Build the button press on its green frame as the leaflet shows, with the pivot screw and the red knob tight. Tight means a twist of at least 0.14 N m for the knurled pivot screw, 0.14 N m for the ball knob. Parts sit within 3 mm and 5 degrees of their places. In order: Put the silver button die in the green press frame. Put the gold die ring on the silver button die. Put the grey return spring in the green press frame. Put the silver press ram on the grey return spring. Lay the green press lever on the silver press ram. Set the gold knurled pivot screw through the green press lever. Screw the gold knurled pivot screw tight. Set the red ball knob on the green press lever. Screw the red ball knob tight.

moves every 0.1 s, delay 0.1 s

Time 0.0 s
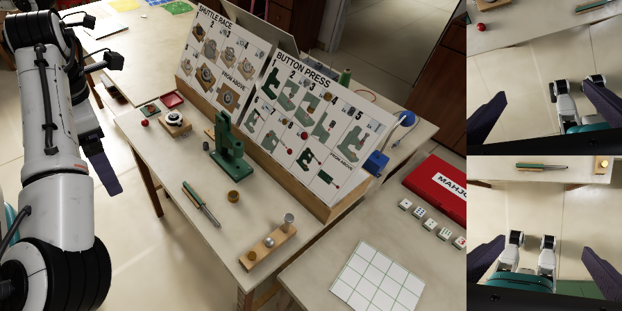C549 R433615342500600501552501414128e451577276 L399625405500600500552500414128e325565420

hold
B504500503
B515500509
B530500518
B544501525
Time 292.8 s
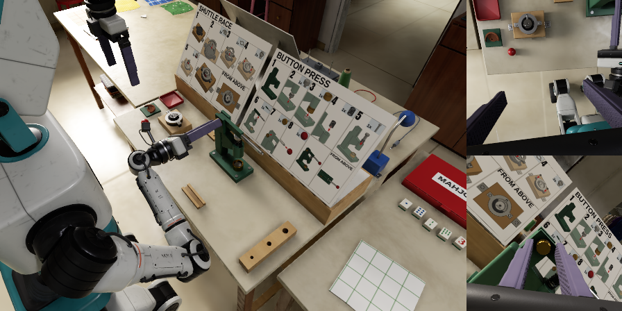C549 R485660425578500562548436440037e469686324 L416625440500600500567500426128e341566441

hold
R500500500500500500463
hold
hold
hold
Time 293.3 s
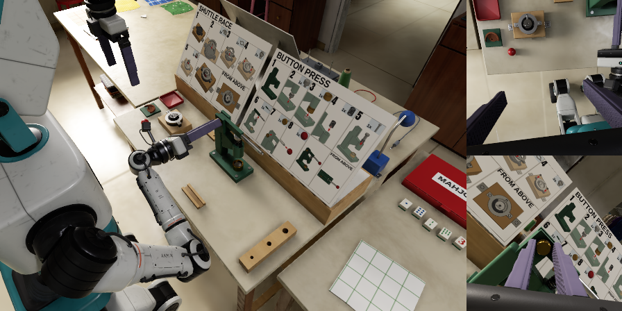C549 R485660425578500562548436440022e469686324 L416625440500600500567500426128e341566441

hold
hold
hold
hold
hold
hold
hold
hold
R500499500
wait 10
R500499500501500500500
R500499500504500503500
R500499500507500505500
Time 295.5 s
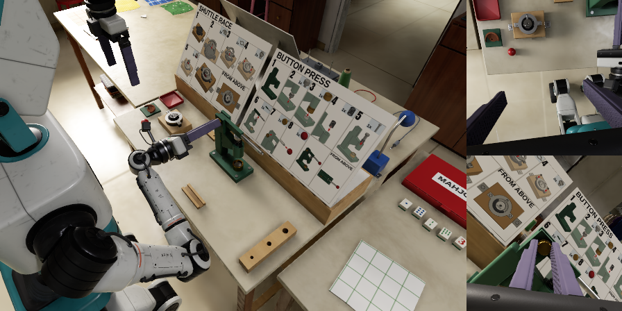C549 R485660425578500562548436440022e469686324 L416625440500600500567500426128e341566441

R500499500508500506500
R500499500507500505500
R500499500505500503500
R500499500504500502500
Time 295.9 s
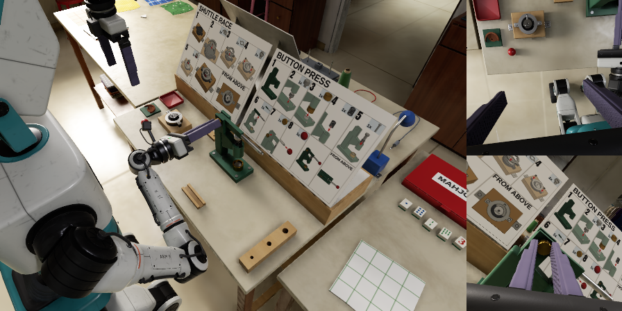C549 R485660425578500562553446434022e467687324 L416625440500600500567500426128e341566441

R500499500503500502500
R500500500499500499500
hold
hold
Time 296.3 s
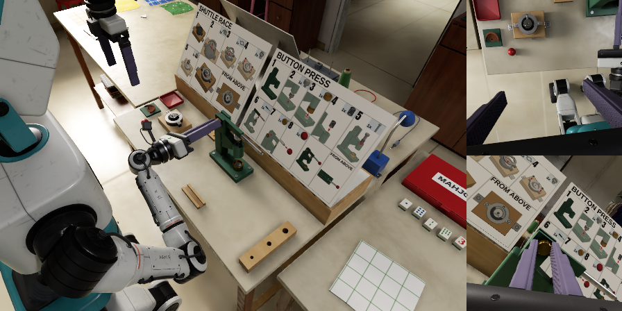C549 R485660425578500562553448433022e467687324 L416625440500600500567500426128e341566441

R500500500500500500500
hold
R500500500500500500515
hold
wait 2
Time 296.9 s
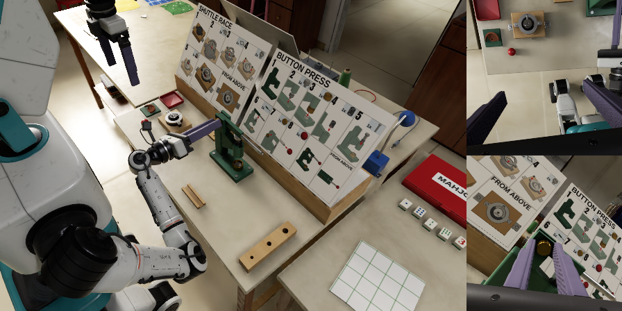C549 R485660425578500562553448433037e467687324 L416625440500600500567500426128e341566441

hold
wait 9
Re504497501
Re518488506
R500500500e530477511
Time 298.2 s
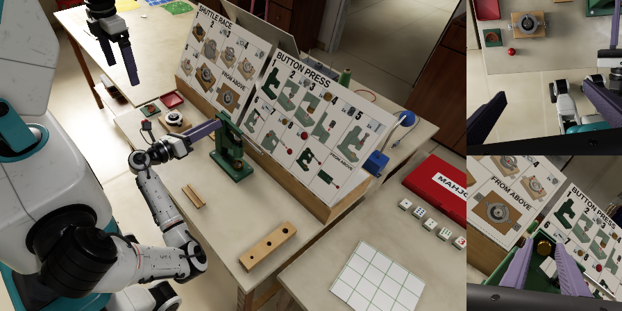C549 R484660425578500562553448433037e467687324 L416625440500600500567500426128e341566441

Re532471513
Re530468514
Re527467515
Re523466516
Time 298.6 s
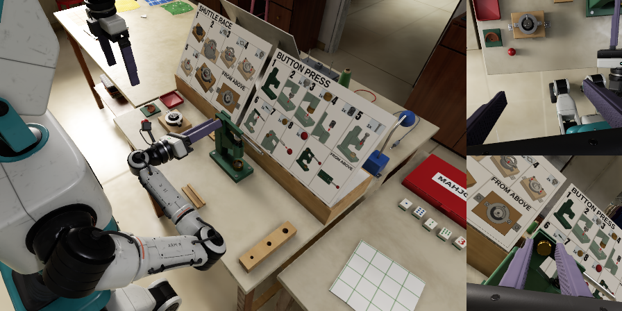C549 R484660425578499562553448433037e481675329 L416625440500600500567500426128e341566441

Re520465517
Re517463517
Re513463517
Re509463517
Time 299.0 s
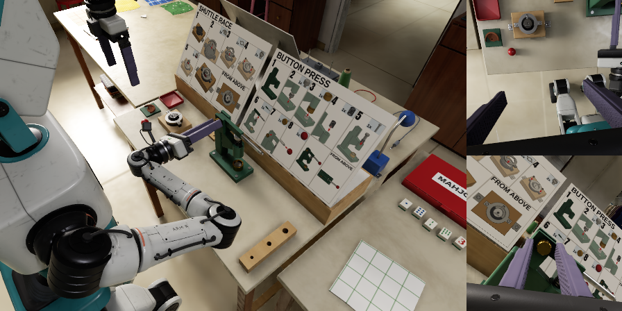C549 R485660425578499563553448433037e490660336 L416625440500600500567500426128e341566441

Re506462517
Re503462517
Re501462517
Re497463517
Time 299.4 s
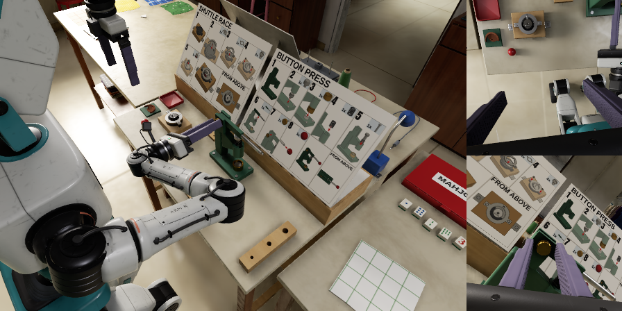C549 R485660425578499563553448433037e493643344 L416625440500600500567500426128e341565441

Re494463517
Re491463516
R499501500499500501515e489465516 Le500501500
R495500496499500502500e488470514
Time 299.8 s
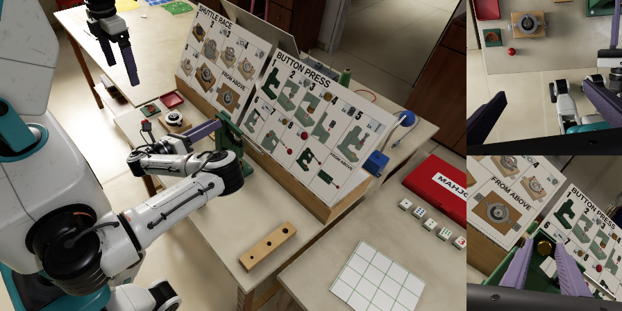C549 R485660425578499563553448433037e490627351 L416625440500600500567500426128e341565441

R487502493497500503500e478461518 Le500504499
R487501490496500505500e475455517
R489503489493501508500e488471504
R493502491491501511500
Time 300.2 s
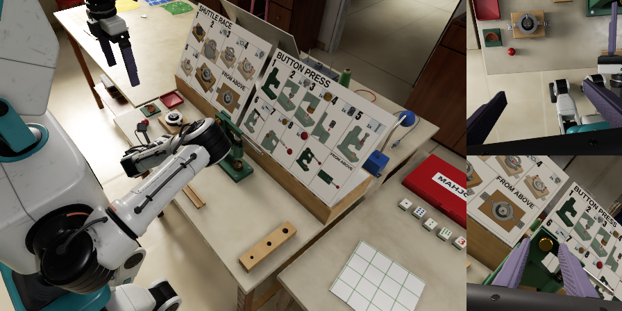C549 R480660422577504563556448435052e482610358 L416626440500600500567500426128e341566441

R494505493490501513500
R495504494490501514500
R495503494490500514500e513490484
R495502495490500513500
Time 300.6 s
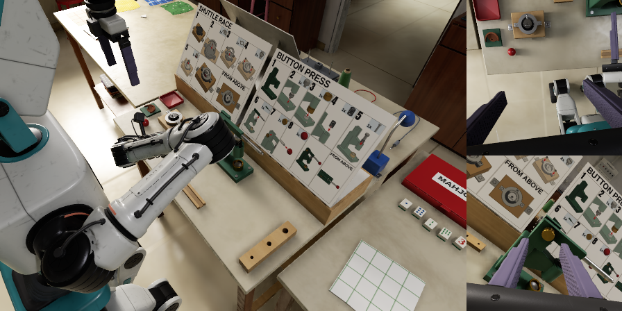C549 R478662419575528560564450442052e486605353 L416625440500600500567500426128e341566441

R496502496489500513500
R497503496489500513500
R497503495490500513500
R497503495490500513500
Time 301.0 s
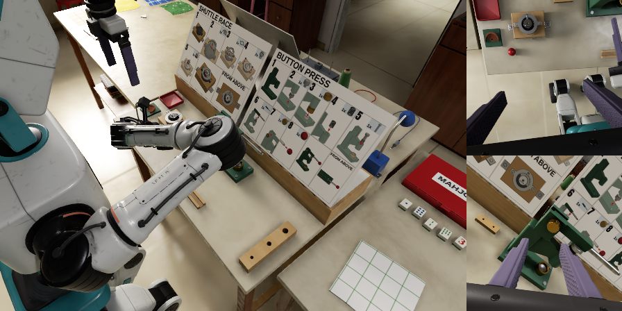C549 R476663416567551553574455450052e491602346 L416625440500600500567500426128e341566441

R497503495490500514500e509497486
R496504495490500514500
R496504495490500513500
R496504495490500513500
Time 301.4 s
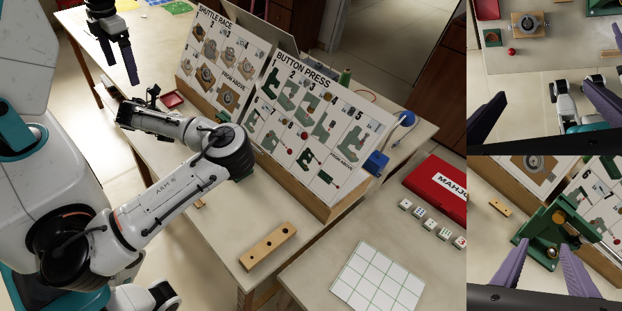C549 R474664414555572544582464456052e495601340 L416625440500600500567500426128e341566441

R496503496490500513500
R496503496490500513500
R496503495490500514500
R496503494490500514500
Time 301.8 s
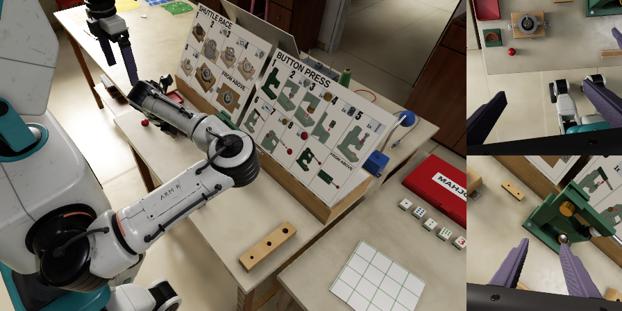C549 R472665412539587531588474461052e497603338 L416625440500600500567500426128e341566441

R496503495490500513500
R496503495490500513500
R495503495490500513500
R496502495490500512500
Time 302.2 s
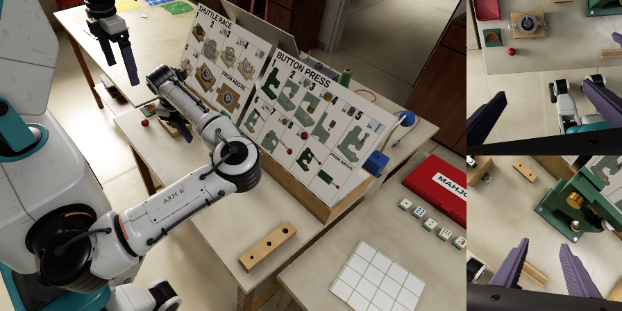C549 R470667410519597517592488464052e499606337 L416625440500600500567500426128e341566441

R497502496491500511500
R498502497493501509500e498502504
R498501498495500507500
R499500499497500504500
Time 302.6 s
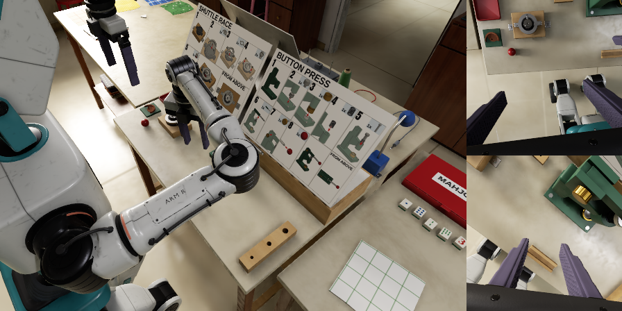C549 R469668408503600503593499464052e498609339 L416625440500600500567500426128e341566441

hold
hold
B500500501
B500500508
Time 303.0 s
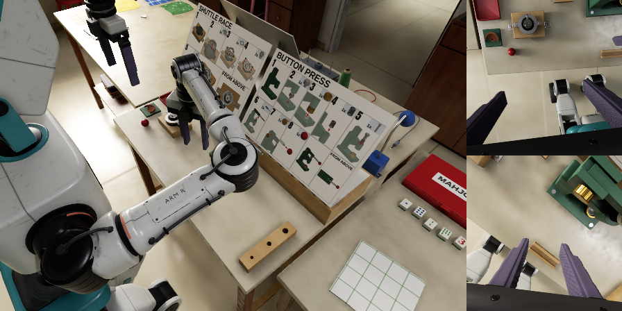C549 R469668408499600500594501465052e498609339 L416625440500600500567500426128e341566441

B500500519
R499500501 B500500532
B500500543
L499500500 B500500553
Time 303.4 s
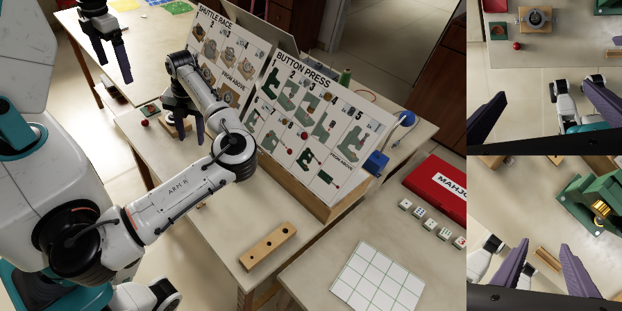C549 R463668414499600500596501471052e497609346 L408625442500600500572501431128e335566438

L499500500 B500500561
B500500568
R499500501 L499500500 B500500573
L499500500 B500500575
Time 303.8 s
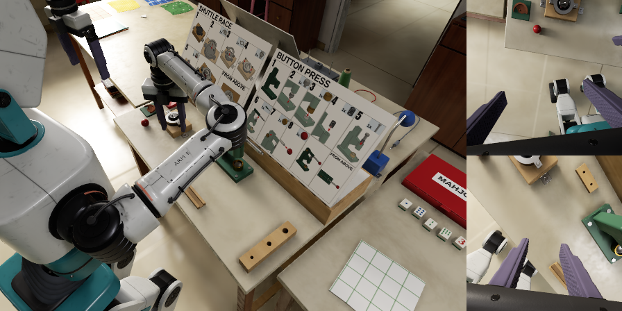C549 R447668428499600500600501490052e493609366 L387625445500600500584500446128e317566428

B500500576
B500500575
B500500571
B500500566
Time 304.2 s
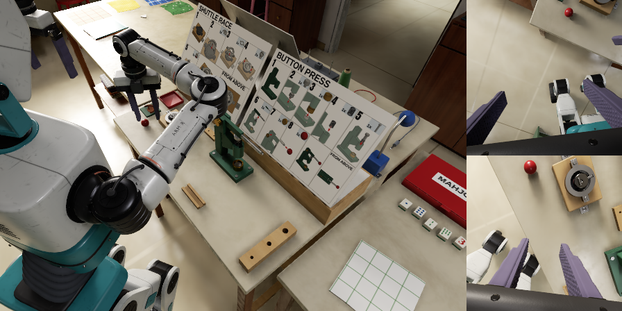C549 R423668440499600500599501514052e483609391 L361625443500600500594500467128e297566410

B500500559
R501500500 B500500550
B500500540
B500500529
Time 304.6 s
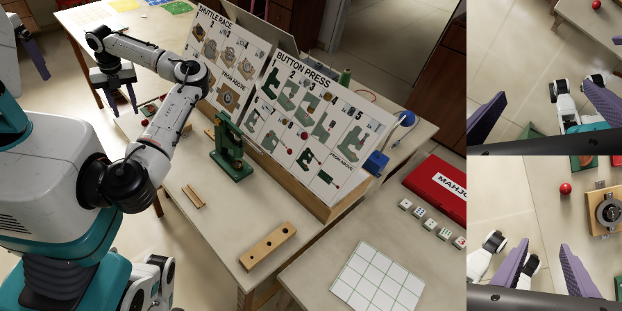C549 R405668445499600500595501530052e471609409 L343625438500600500599500483128e285566393

R501500500 L501500501 B500500517
L502500501
R501500500
hold
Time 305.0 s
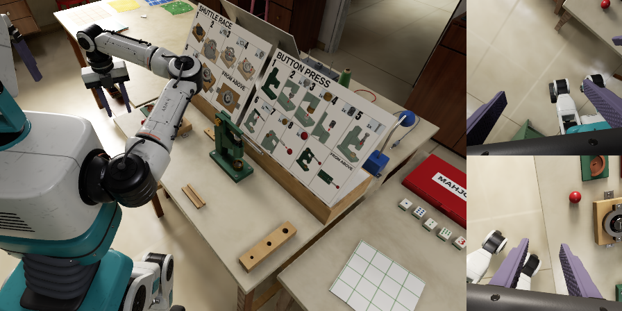C549 R400668446499600500594501534052e467609414 L339625436500600500599500487128e282566387

hold
R502502507
R505506515
R507511523
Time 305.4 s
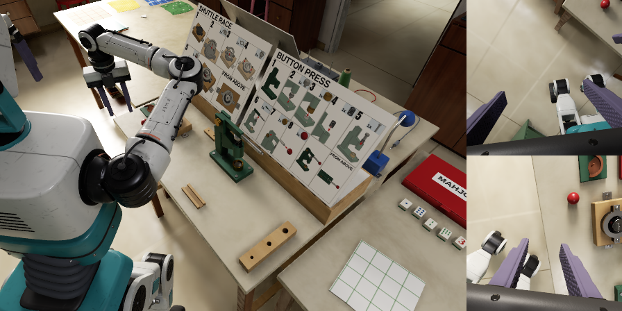C549 R401668448499600500594501534052e467609414 L339625436500600500599500487128e282566388

R508515529
R508520531
R508524531
R507527529
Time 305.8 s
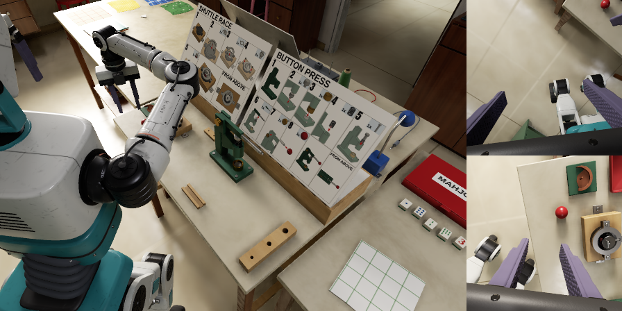C549 R405676461499600499594501534052e464614415 L339625436500600500599500487128e282566388

R506529526
R505529521
R504528517e492511502
R503524511
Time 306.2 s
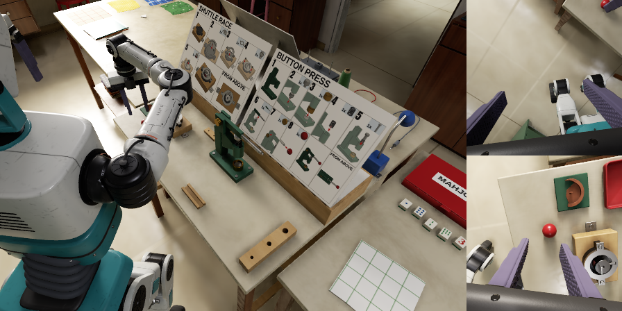C549 R407688471499600499594501534052e458620417 L339625436500600500599500487128e282566388

R502518507
R500510504
R500503501
hold
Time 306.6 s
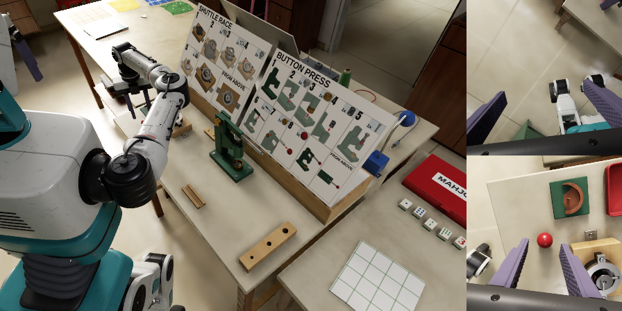C549 R408695474499600499594501534052e456624417 L339625436500600500599500487128e282565388

hold
hold
R500504500
R500508500
R501513500
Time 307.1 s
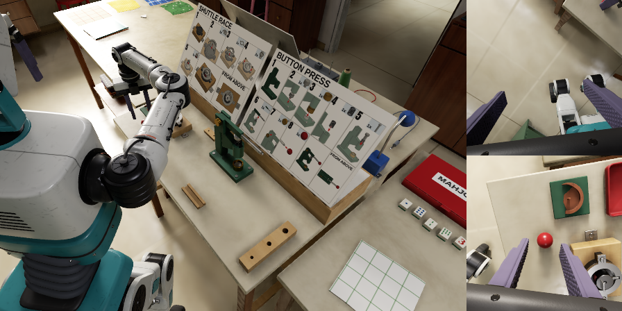C549 R408696474499600500594501534052e456624417 L339625436500600500599500487128e282565388

R501516501501500500500
R501517501
R500517500
R500514500
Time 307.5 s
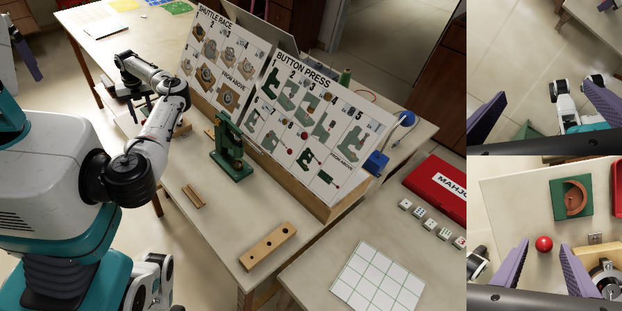C549 R408702474499600500594501534052e456628417 L339625436500600500599500487128e282565388

R500510500
R500505501
hold
hold
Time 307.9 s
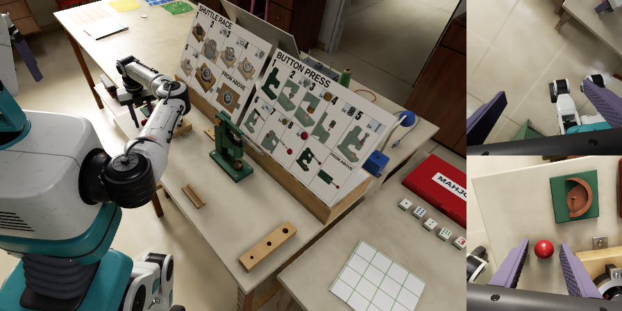C549 R408707474499600500594501534052e456630417 L339625436500600500599500487128e282565388

R500500500500500500497
R500500500500500500508
hold
R500500500500500500497
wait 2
R500500500500500500508
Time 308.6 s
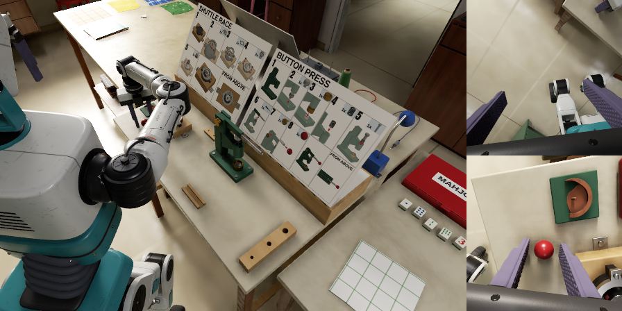C549 R408707474499600500594501534050e456630417 L339625436500600500599500487128e282565388

hold
R500500500500500500497
hold
hold
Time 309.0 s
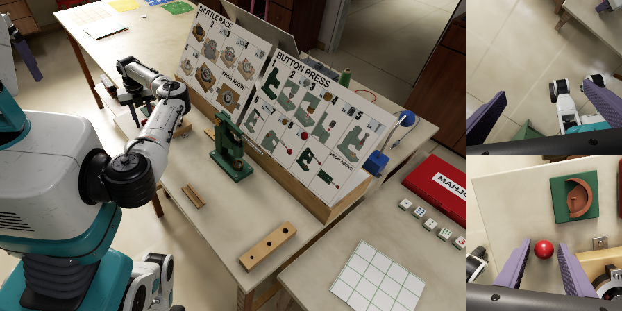C549 R408707474499600500594501534046e456630417 L339625436500600500599500487128e282565388

hold
hold
R500500500500500500497
hold
